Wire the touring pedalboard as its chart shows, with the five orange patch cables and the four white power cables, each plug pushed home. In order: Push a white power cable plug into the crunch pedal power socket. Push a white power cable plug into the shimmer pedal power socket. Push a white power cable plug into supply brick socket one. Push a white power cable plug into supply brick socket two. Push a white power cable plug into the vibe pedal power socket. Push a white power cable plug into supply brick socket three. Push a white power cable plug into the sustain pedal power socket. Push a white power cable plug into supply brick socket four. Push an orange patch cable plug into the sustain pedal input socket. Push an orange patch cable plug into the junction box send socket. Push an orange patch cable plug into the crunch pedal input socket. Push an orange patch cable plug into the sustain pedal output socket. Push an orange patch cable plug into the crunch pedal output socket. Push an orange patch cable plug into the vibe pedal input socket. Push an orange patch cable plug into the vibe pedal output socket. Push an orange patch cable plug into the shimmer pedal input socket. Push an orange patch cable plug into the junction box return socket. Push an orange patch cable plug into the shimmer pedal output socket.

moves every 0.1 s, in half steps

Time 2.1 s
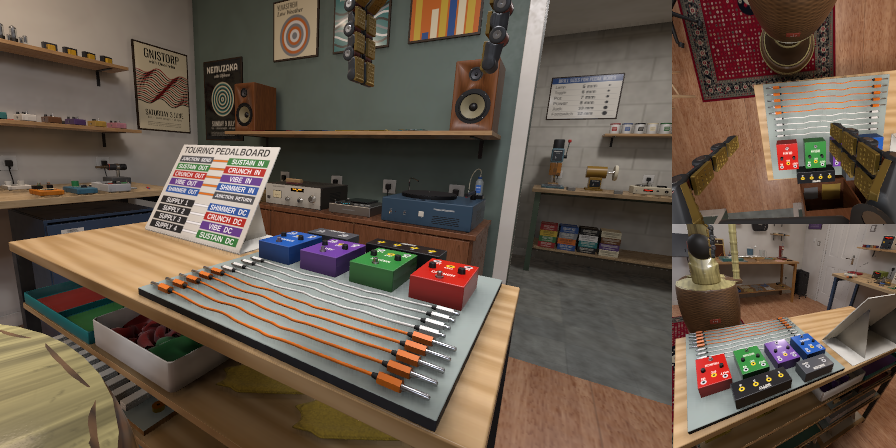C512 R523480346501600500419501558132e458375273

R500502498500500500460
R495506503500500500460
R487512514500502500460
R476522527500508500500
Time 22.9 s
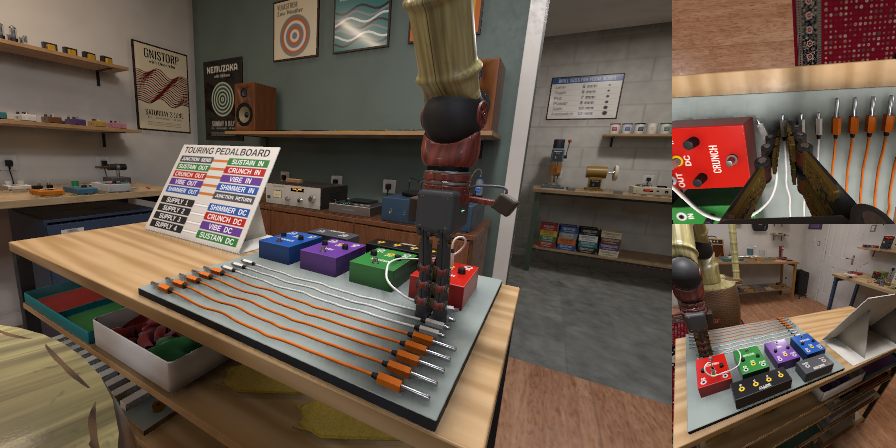C512 R542556369500600501444500417010e499405320

R499512496500500500495
R499512496500500500495
hold
hold
hold
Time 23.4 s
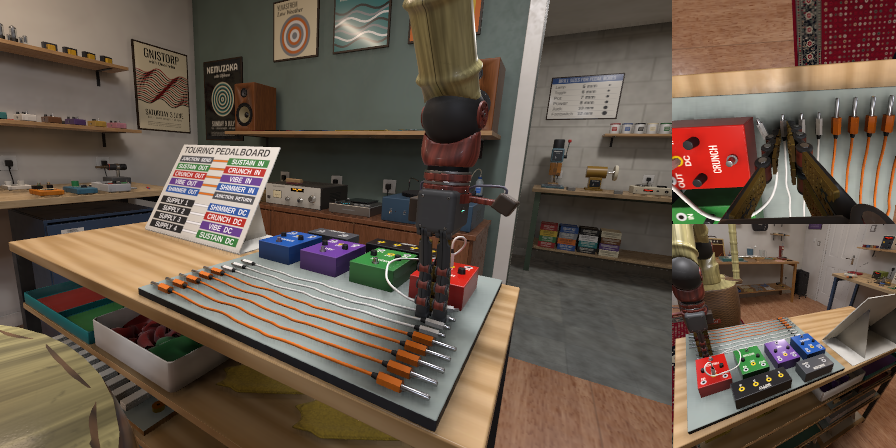C512 R542556369500600500444500417010e499405320

hold
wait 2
R497492497
R495472497
R496442499501502498500
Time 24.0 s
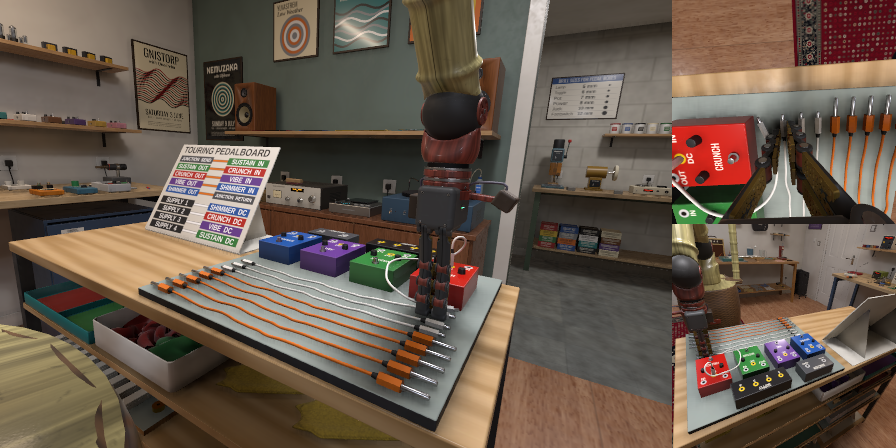C512 R542554369500600500444500417010e498403319

R492426500501506498500
R474428519498516492500
R453444543497526486500
R437466562499538480500
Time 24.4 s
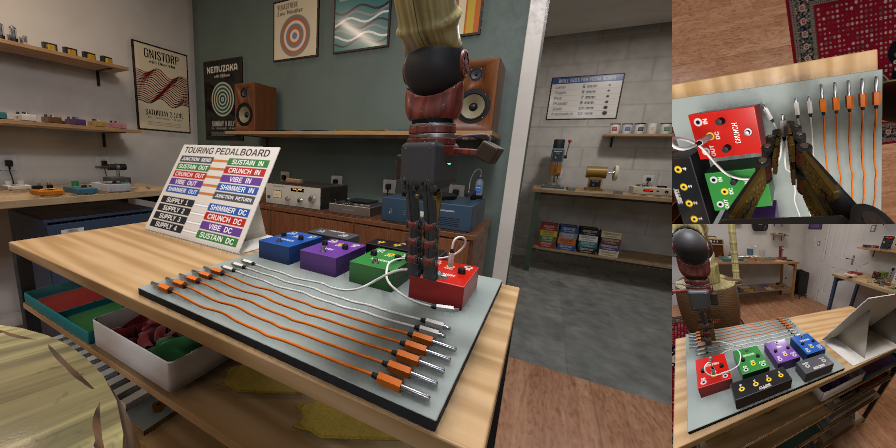C512 R537539373506600500435504424009e488395315

R431488567502544475500
R428498566508546473500
R430498565514546474500
R433496561518546475500
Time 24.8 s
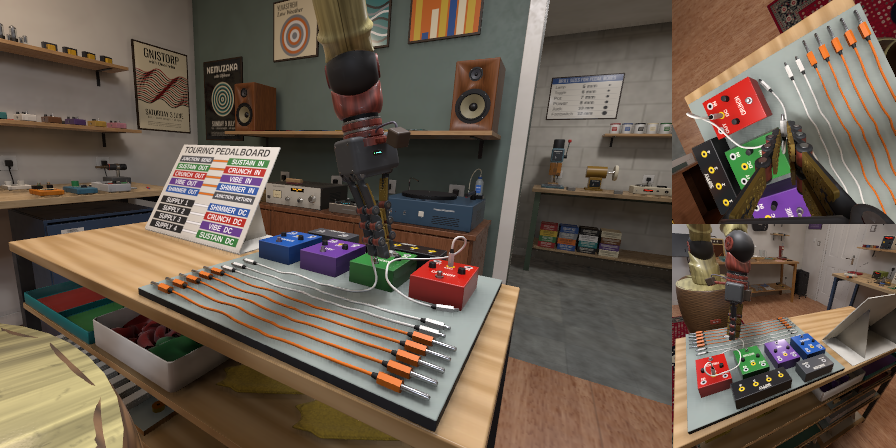C512 R522537388525597499416521449010e474394322

R436496556521546476500
R434496556525544477500
R432496557527542477500
R433494554531540477500
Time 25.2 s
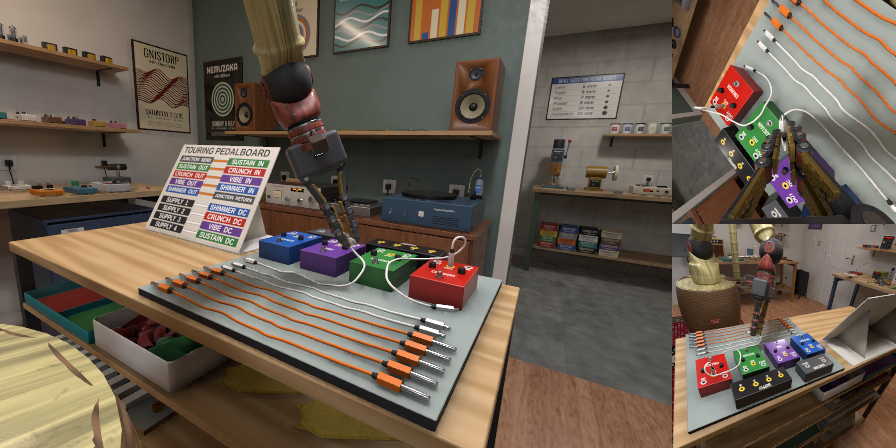C512 R507535400543590503411543483010e461396329

R437492551534538481500
R438490549537536482500
R436488549539534484500
R435488544542534485500
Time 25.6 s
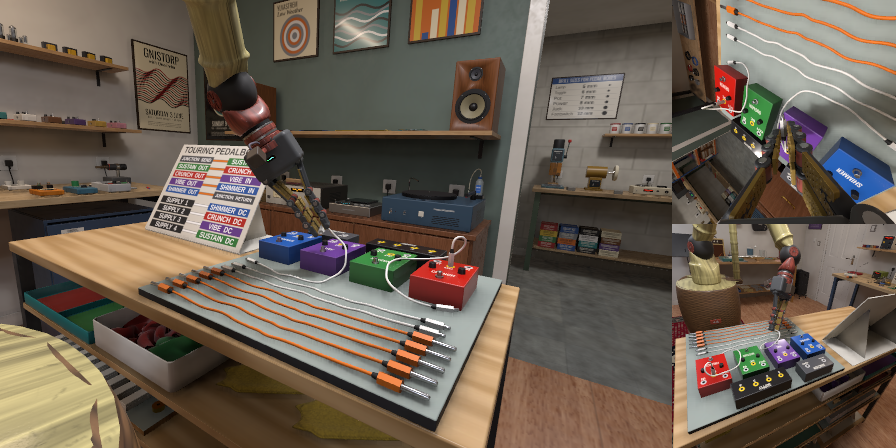C512 R495533410556582511417554515010e449400334

R435486544544532487500
R437486543547528490500
R440488546549526491500
R446492549550524493500
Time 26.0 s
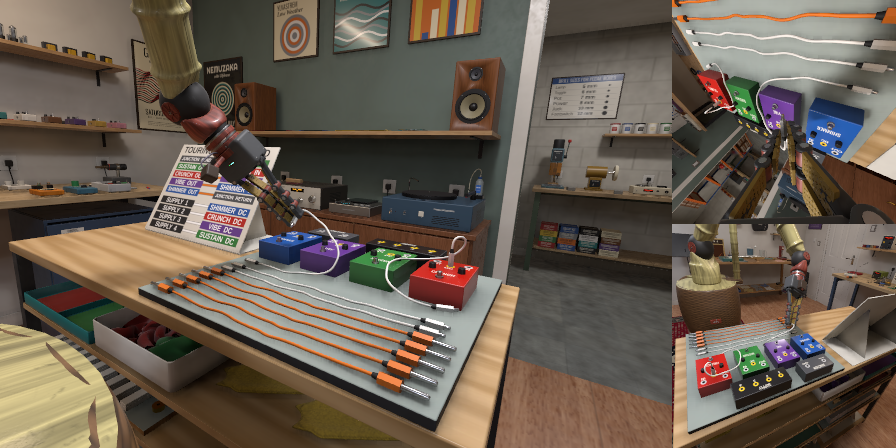C512 R479531421568570524431549554010e438404337

R456494553550522495500
R469500556551518499500
R484502560552516501500
R505508561552514503500
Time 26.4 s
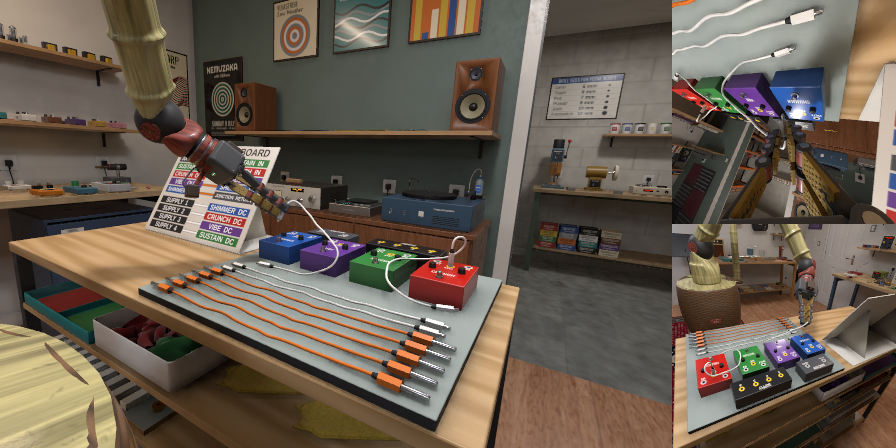C512 R471530434573557537442525577010e432411342

R522512560549512504500
R538516550538508503500
R549518539525504502500
R543524524
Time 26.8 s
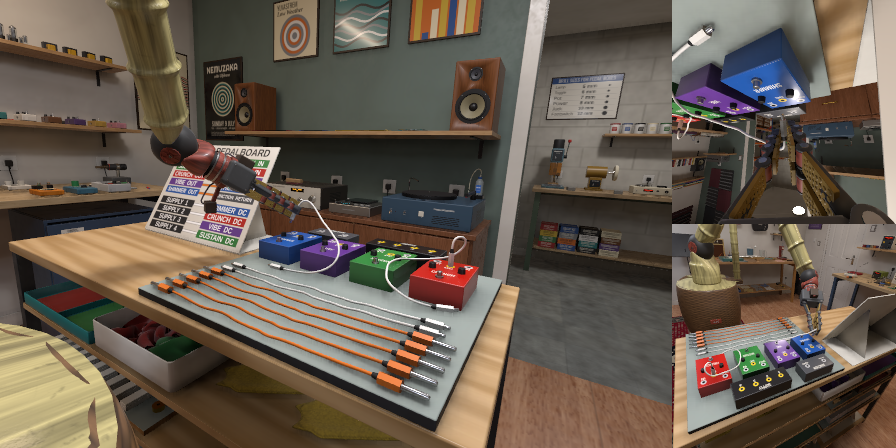C512 R476533445575548545447503585010e434420348

R530526513504500501500
R515520502
R506512499
hold
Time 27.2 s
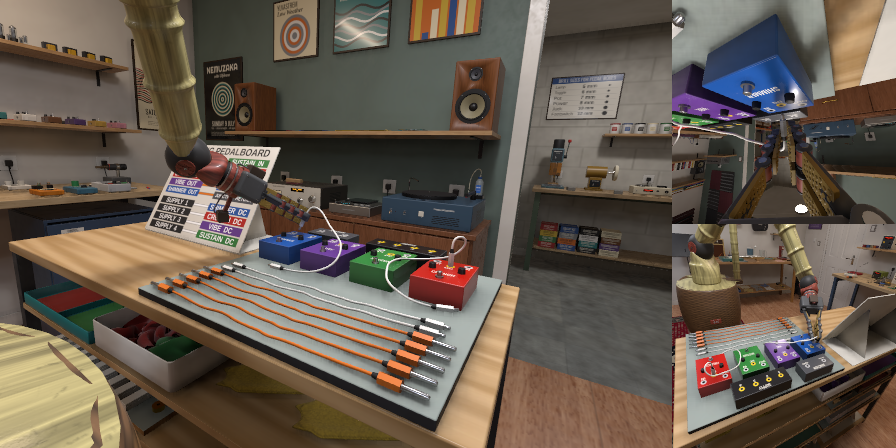C512 R482538448575546547448499585010e436424351

R501502496
hold
R501502498
hold
hold
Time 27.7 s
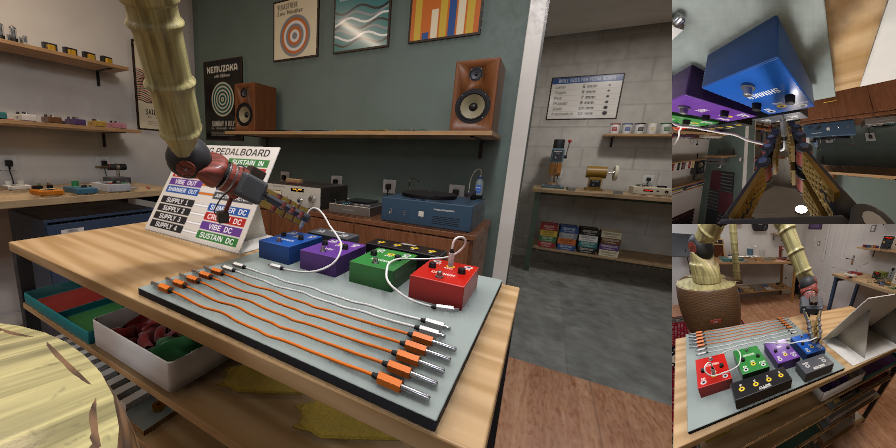C512 R482538448575547547448500585010e436424351

hold
hold
hold
R501498496
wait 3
R503506497
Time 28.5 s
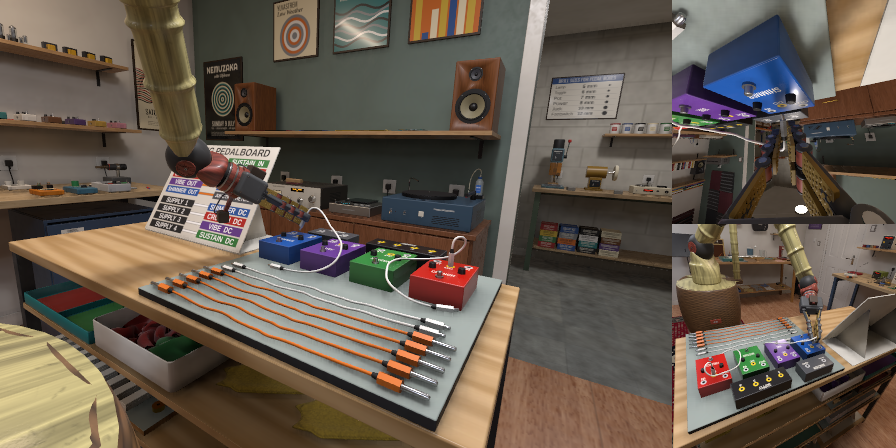C512 R482538448575547547448500585010e436424351

R503512497
R503514497
R501512496
R501510496
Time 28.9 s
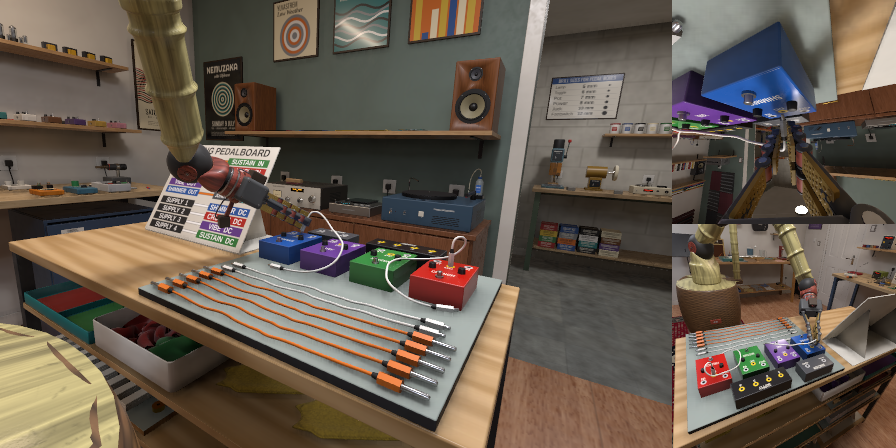C512 R482541448575547547448500585010e437425352

R501510496
R501510496
R501510496
R498508492
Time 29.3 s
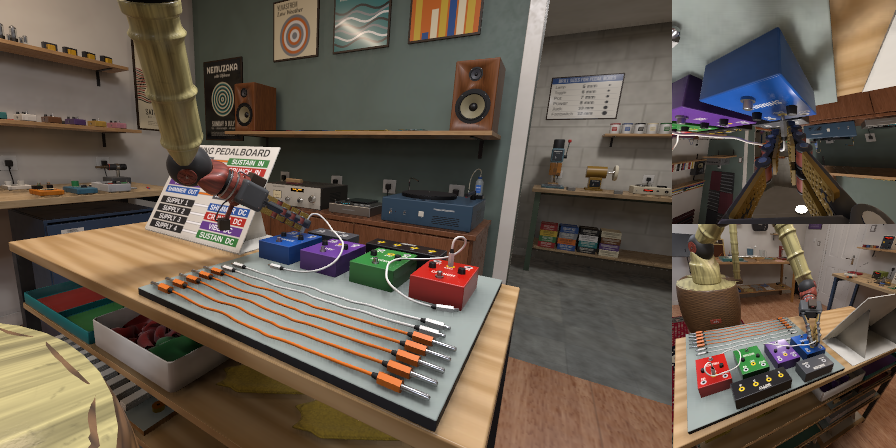C512 R482542448575546547448499585009e437426353

R494508491
R489506488
R484506486
R483508484
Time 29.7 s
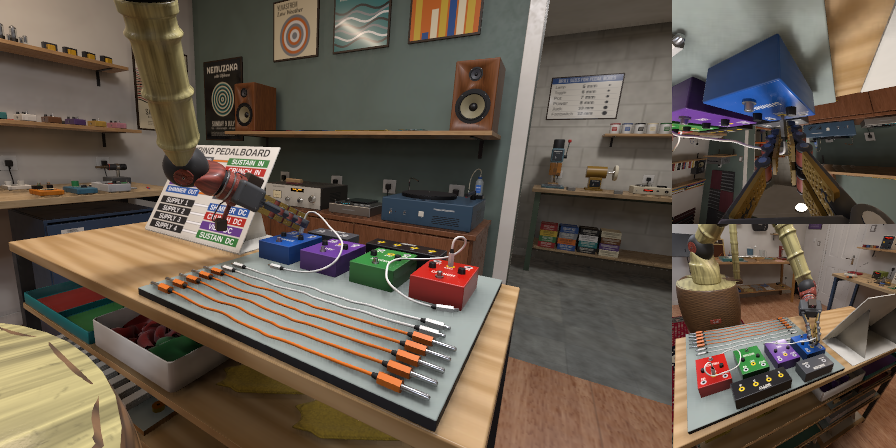C512 R481542447576545547448499585010e435426352

R485508483
R490508486
hold
R503506495
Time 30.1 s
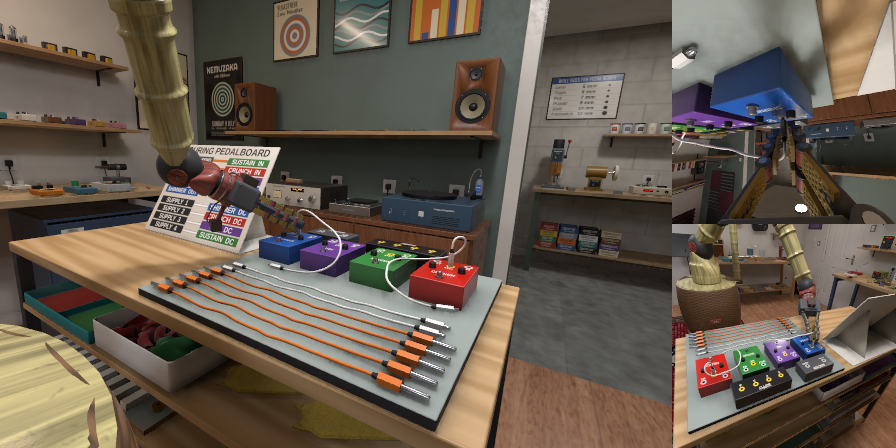C512 R479542446575546547447499585009e434426352

R505508497
R505514497
R503520497
R501524496
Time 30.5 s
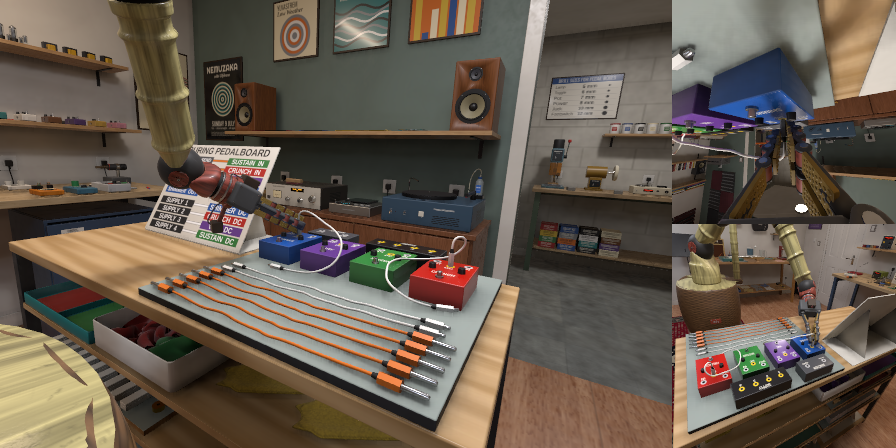C512 R479543446576546547448499585009e434427352

R499524494
R499520494
R499518494
R499512494
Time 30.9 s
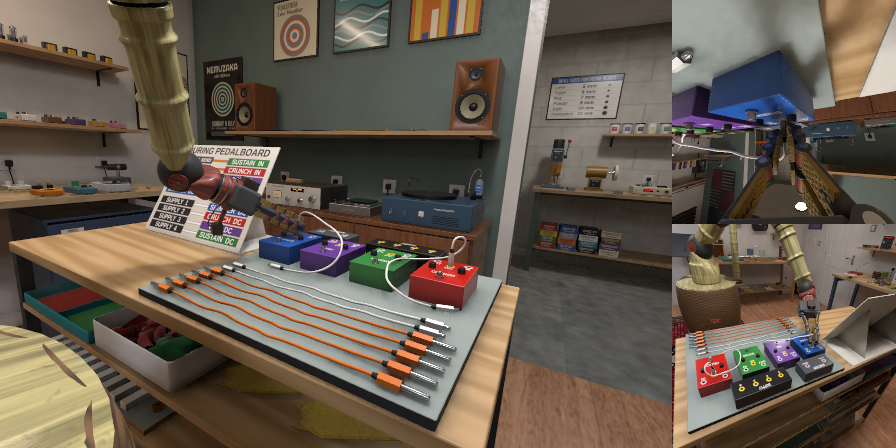C512 R479544446576545547448499585009e434428353

R499506494
R499500494
R499496494
hold
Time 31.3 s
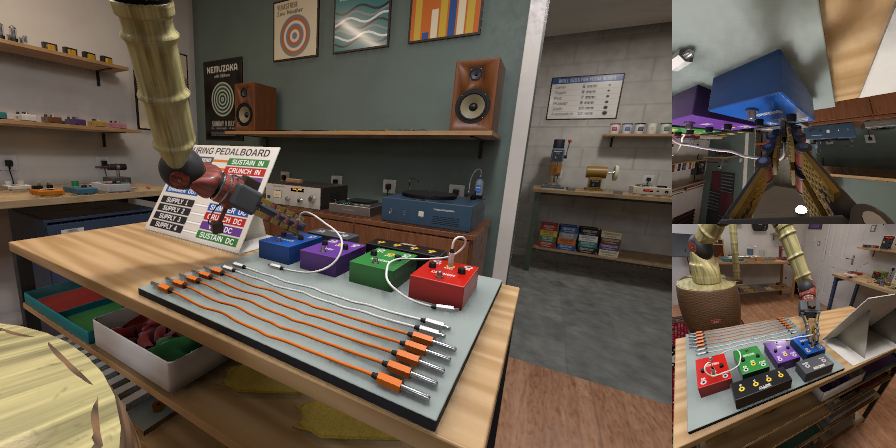C512 R479544446575546547448500585009e434427352

hold
R499496494500500500515
R497496495500500500508
hold
hold
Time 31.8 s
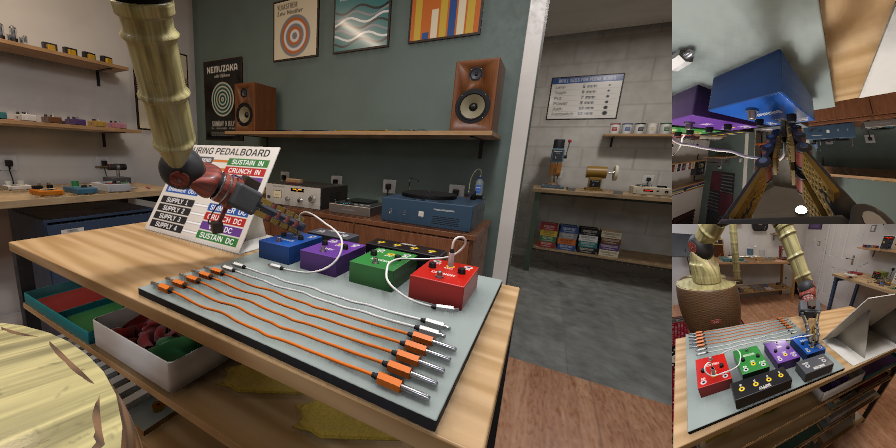C512 R479543446575546547448500585010e434427352

hold
hold
R496496493
R484486486
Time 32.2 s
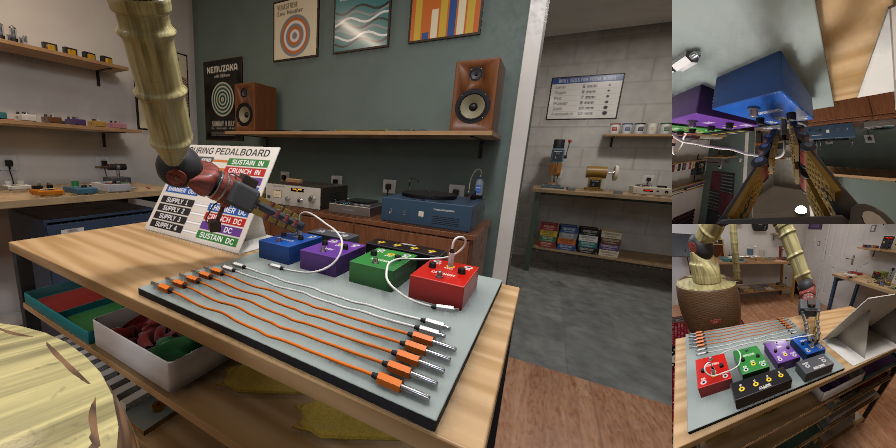C512 R478542445575547547448500585017e434426352

R469474475
R457466470
R459468467500504508500
R470476471498512523500
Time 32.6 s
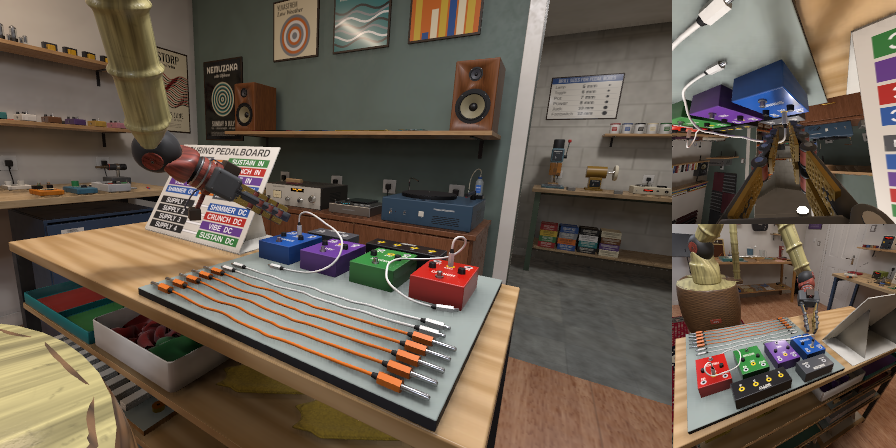C512 R469536439574550545449498586017e430419346

R482486471495520536506
R490494470495524545500
R496498468496528549500
R499502465496530549500
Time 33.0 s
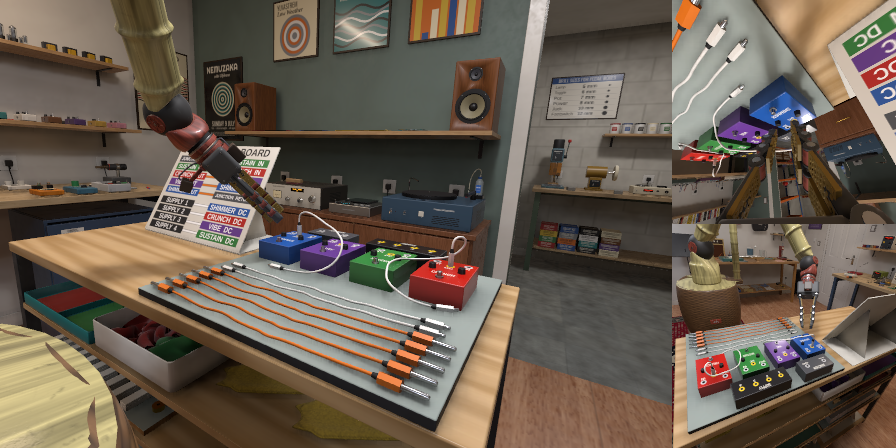C512 R467535433564570533465488593022e434409340

R502504467494530547500
R504506468493532545500
R507506469493532545500
R510506468493534545500
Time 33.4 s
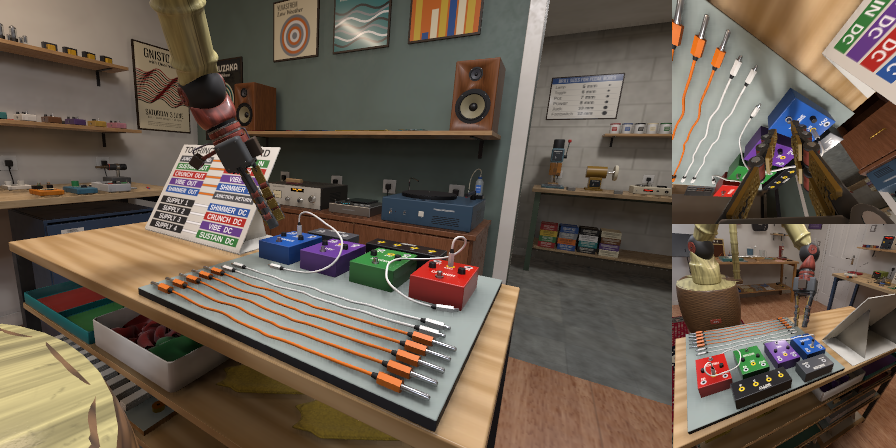C512 R467536426540590515495486599023e442404337

R511506470493534545500
R511508472493534545500
R511510470493534543500
R512508468490534542500
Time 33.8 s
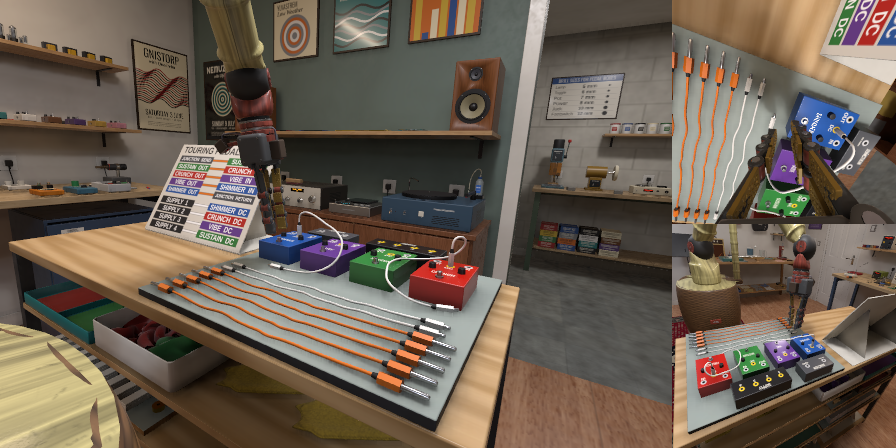C512 R469537420513599503523494597023e452403336

R511508470492528533500
R510508475497516519500
R507506480498506507500
R505502486
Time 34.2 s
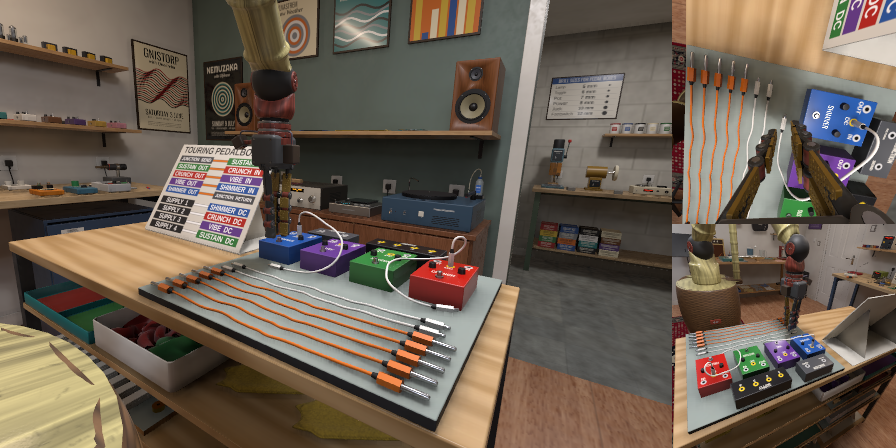C512 R471538416501600500533500594023e458403336

hold
hold
hold
hold
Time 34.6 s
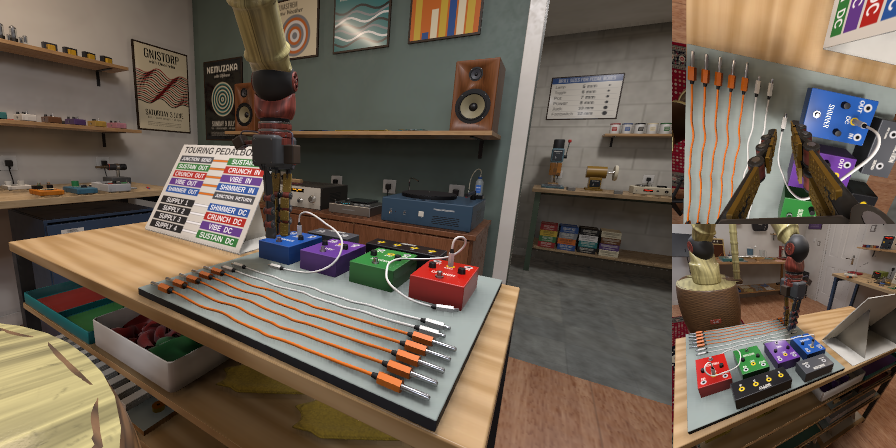C512 R471538416501600499533500594023e458403336

R507518494500508502500
R512536491500518502500
R515554488500530500500
R515560488502536500500
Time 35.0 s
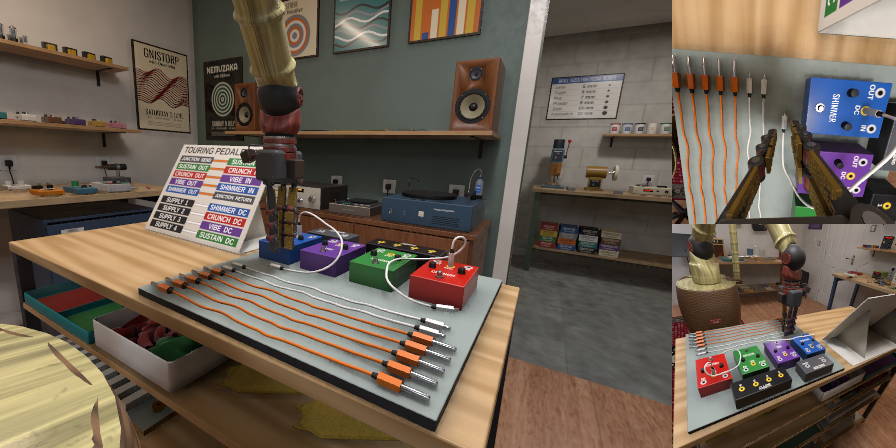C512 R473547415500600499548501588023e460406338

R512560489502528500500
R508552492500514500500
R503536497
R500522498502502500477
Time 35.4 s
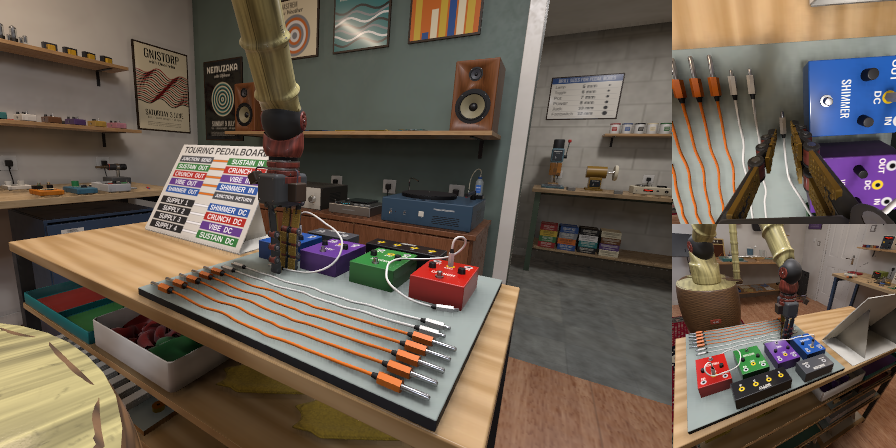C512 R475556414500600499556501583023e462412343

R500512498
R500512498500500500500
hold
hold
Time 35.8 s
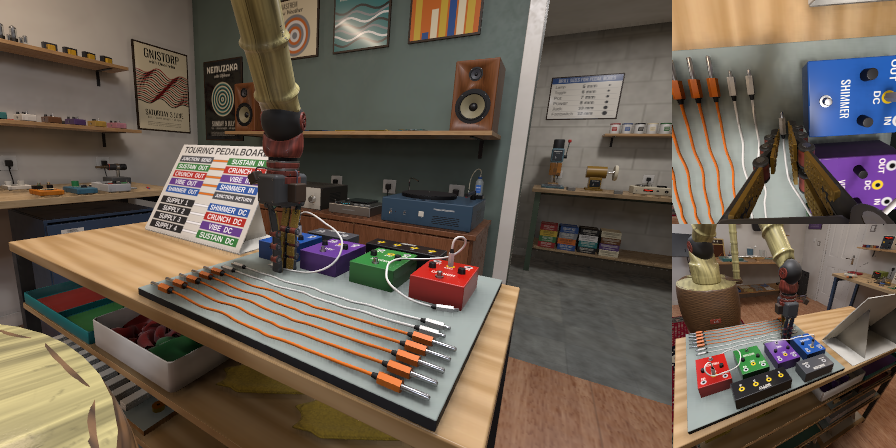C512 R475556414500600499557500582011e462412343

hold
hold
hold
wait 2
R499490496
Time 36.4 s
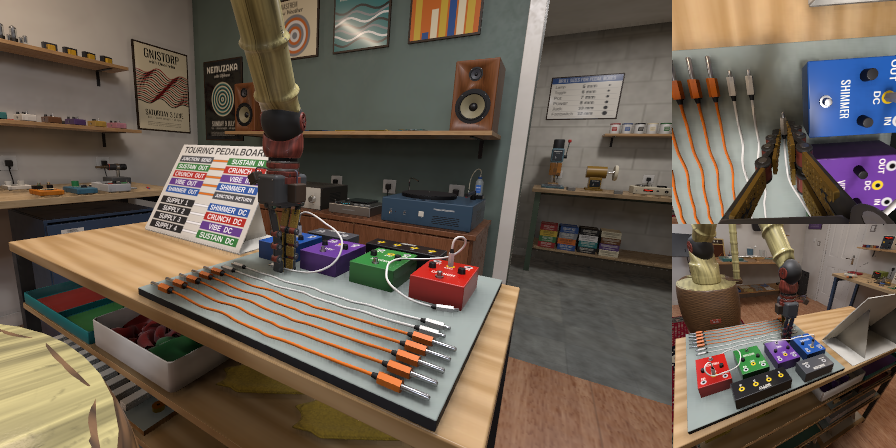C512 R475556414500600500557500582009e462412343

R499468496
R501438496501498498500
R505420495503492495500
R522418507509480485500
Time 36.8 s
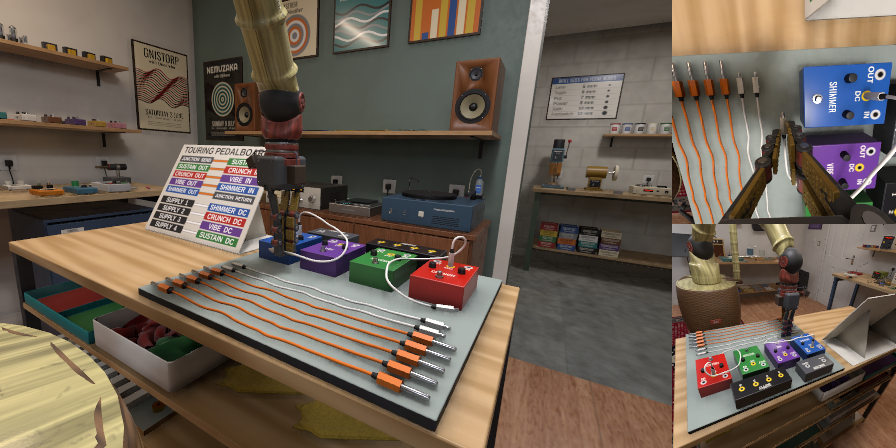C512 R475545414502600501555498584009e460405337

R544428518512470474500
R562448525514464467500
R573462529513462464500
R575472528511462462500
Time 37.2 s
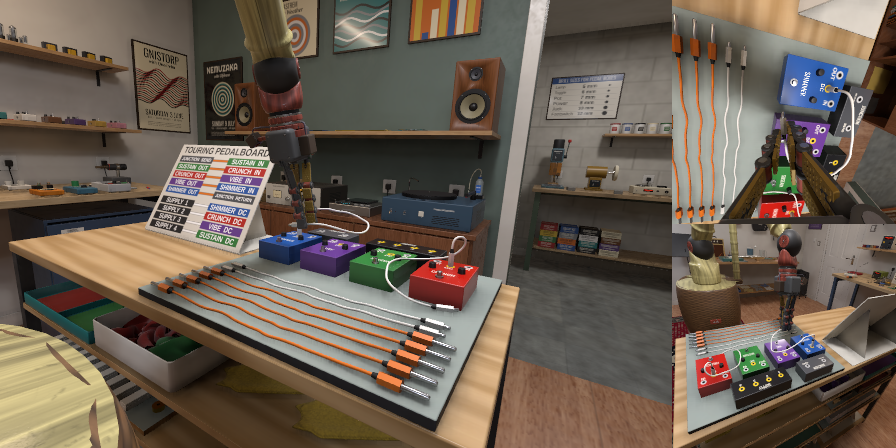C512 R487533419521597513530481593009e459399331

R575472528510462460500
R573474527508464459500
R572476525506466457500
R571478527503466456500
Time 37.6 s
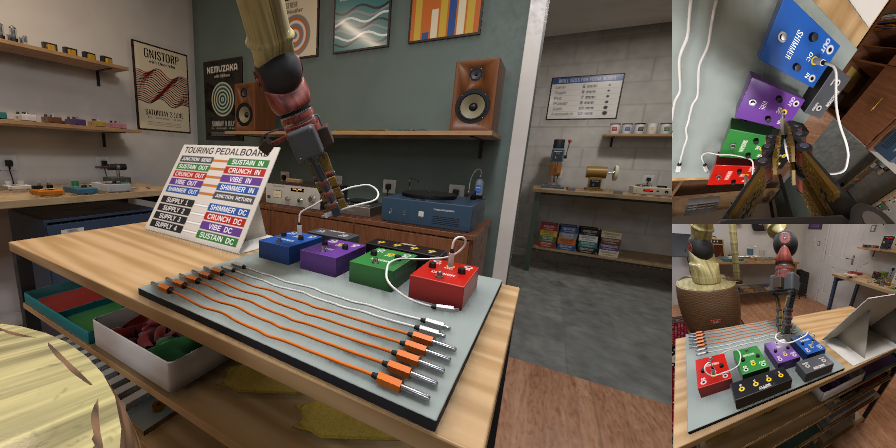C512 R503528425542587526498472596009e460399329

R569482528503466454500e504518515
R567486528500468452500e506524523
R565492529498472451500e509530529
R564500531495474450500
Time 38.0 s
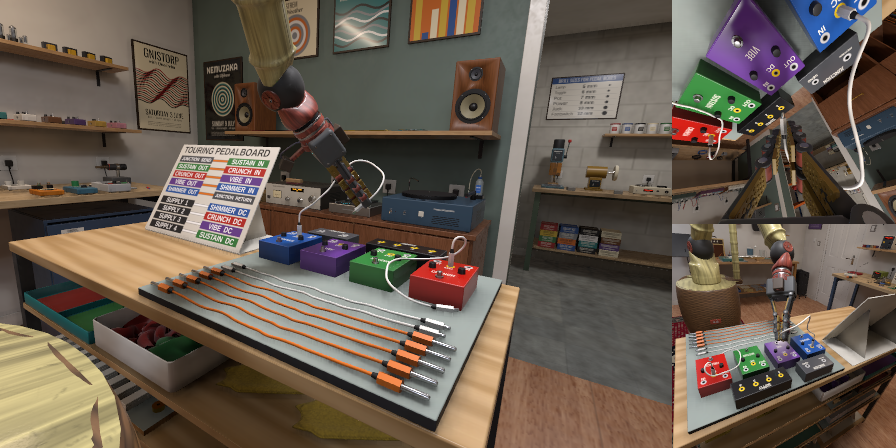C512 R516524430559572537470477593009e461403332

R561508536495474450500
R550526535495478456500
R539542529496484462500
R525552518498490476500
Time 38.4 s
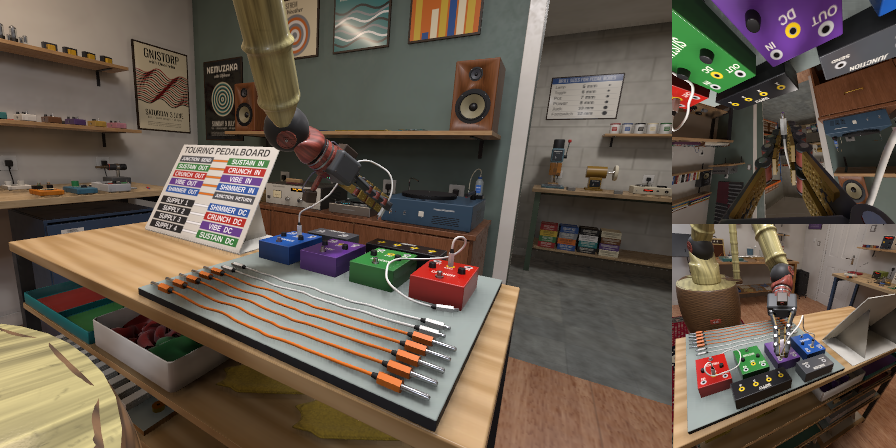C512 R528528438573552545451495587009e464414341

R515550509
R506534500501498496500
R503520497
R500510498
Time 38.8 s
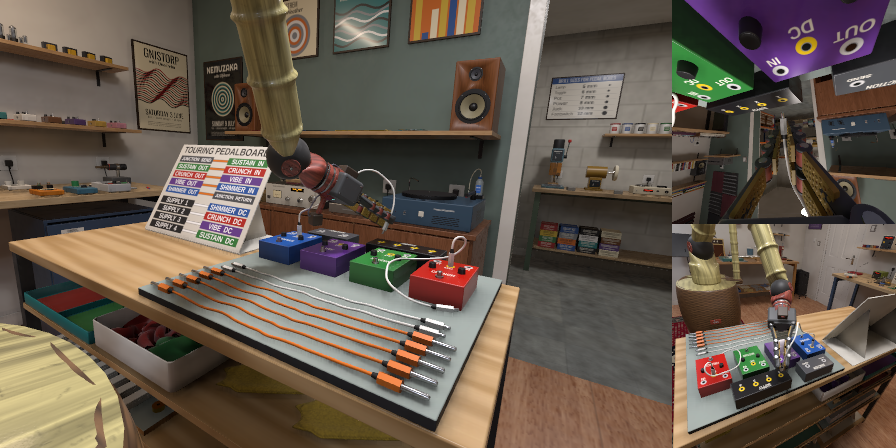C512 R531536440575546547447500585009e465422345

R500506498
hold
hold
hold
